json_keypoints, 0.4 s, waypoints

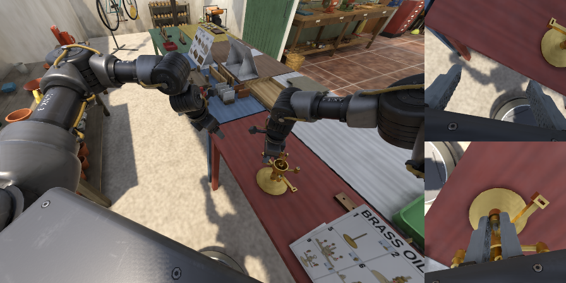R 568 -46 157, 0 0 -100, 99 11 0, 13. L 543 182 274, 42 -25 -87, -51 -86 0, 84. Base. Camera 122 28 711, 62 24 -75, 36 -93 0
{"right": {"points": [568.4, -46.2, 277.4, 551.7, -48.4, 157.4, 584.6, -44.6, 157.3]}, "left": {"points": [492.9, 211.7, 378.2, 516.7, 137.1, 273.5, 570.0, 226.1, 273.6]}, "base": [0.0, 0.0, 0.000]}

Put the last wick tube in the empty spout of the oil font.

{"right": {"points": [568.8, -46.3, 275.7, 540.4, -49.7, 155.8, 596.2, -43.3, 155.5]}, "left": {"points": [492.9, 211.9, 377.9, 517.2, 137.3, 273.3, 570.8, 226.2, 273.9]}}
